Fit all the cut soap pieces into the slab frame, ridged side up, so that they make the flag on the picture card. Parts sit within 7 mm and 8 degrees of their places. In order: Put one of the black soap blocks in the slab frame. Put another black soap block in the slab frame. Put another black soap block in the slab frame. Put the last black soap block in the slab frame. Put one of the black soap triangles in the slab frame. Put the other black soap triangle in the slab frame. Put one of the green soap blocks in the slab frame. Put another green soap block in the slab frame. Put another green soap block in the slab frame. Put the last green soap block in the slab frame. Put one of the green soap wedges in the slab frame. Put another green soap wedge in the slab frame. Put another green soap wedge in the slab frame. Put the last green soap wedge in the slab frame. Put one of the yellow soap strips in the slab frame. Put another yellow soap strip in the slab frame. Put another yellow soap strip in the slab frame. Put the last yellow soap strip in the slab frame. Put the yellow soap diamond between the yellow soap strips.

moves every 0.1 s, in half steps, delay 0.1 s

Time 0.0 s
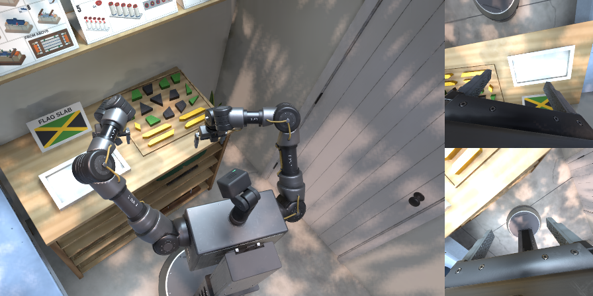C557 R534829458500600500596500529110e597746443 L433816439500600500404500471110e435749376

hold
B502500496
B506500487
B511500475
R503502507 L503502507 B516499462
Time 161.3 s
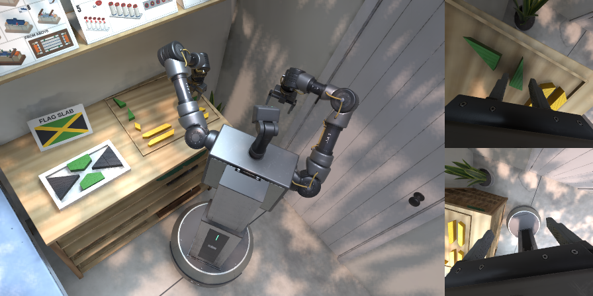C557 R623829522500600500593500464110e663746472 L520883570500600500578500438043e485774535

L500526500
L500518500
L500510500
hold
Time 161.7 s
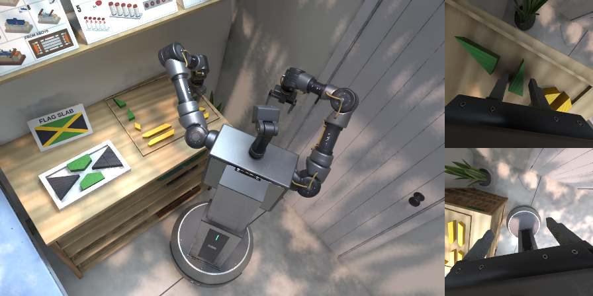C557 R623829522500600500593500464110e663746472 L520888570500600500578500438043e486777537

L500502498
L500500498500500500496
hold
hold
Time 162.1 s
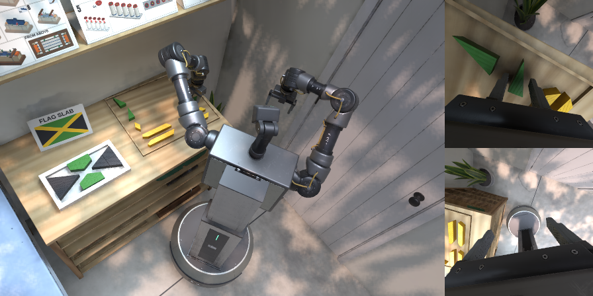C557 R623829522500600500593500464110e663746472 L520888570500600500578500438043e486777537

L500500500500500500496
hold
L500500500500500500496
hold
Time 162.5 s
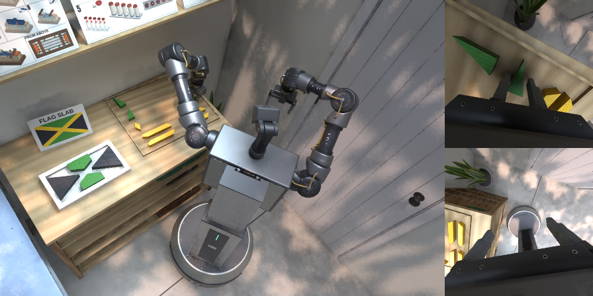C557 R623829522500600500593500464110e663746472 L520888570500600500578500438031e486777537

L500500500500500500496
hold
L500500500500500500496
hold
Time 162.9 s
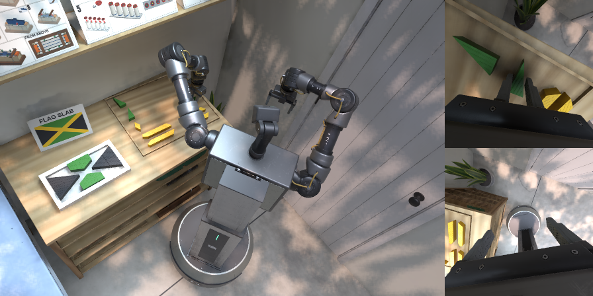C557 R623829522500600500593500464110e663746472 L520888570500600500578500438025e486777537

L500498500500500500496
hold
L500500500500500500496
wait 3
L500486498
L500472498
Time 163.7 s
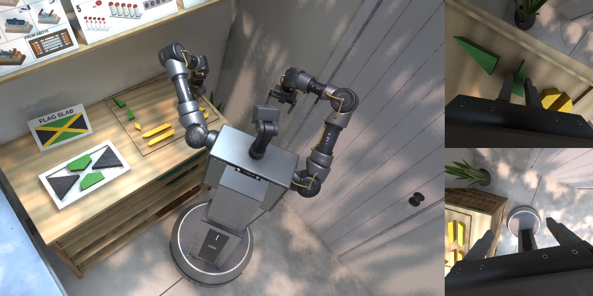C557 R623829522500600500593500464110e663746472 L520888570500600500578500438024e485777537

L500458498
L498448500
L488446500500496500500
L472454498500490500500
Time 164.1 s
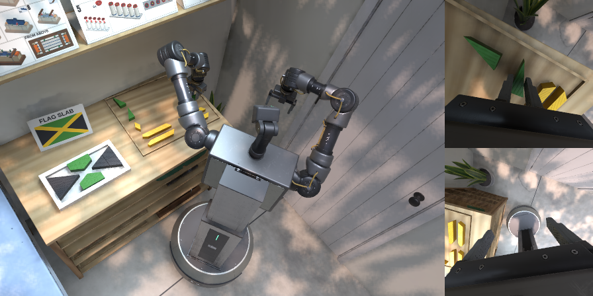C557 R623829522500600500593500464110e663746472 L520880570500600500578500438024e484772534

L455472493500482500500
L439490490500474500500
L423498486500468500500
L410500482500462502500e427520460
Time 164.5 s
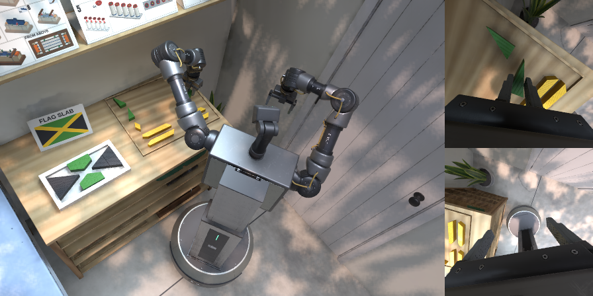C557 R623829522500600500593500464110e663746472 L511874569501600500585500448024e477770529

L405500475500460502500
L405500473500460500500
L406498467500460500500
L407498463500458502500
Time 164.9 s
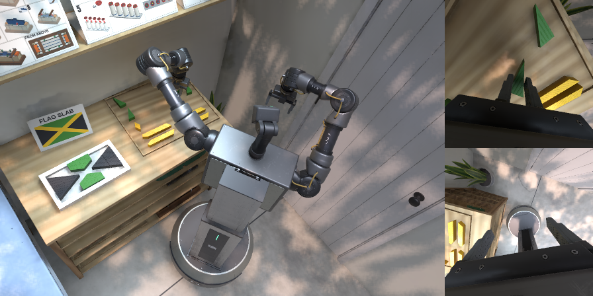C557 R622829522500600500593500464110e663746472 L493874565501600500596500472024e462774519

L408498457500458502500
L408498455500460502500
L408500453498460502500e446522433
L411500451498460502500e460504433
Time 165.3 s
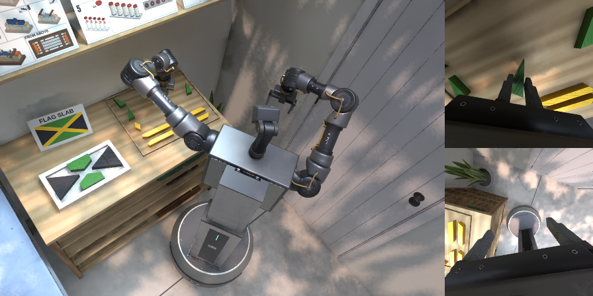C557 R623829522500600500593500464110e663746472 L474874557501600501600499501024e447781506

L415498448500460502500
L418496442500458502500e471490429
L419498438500458500500
L417498436500458500500
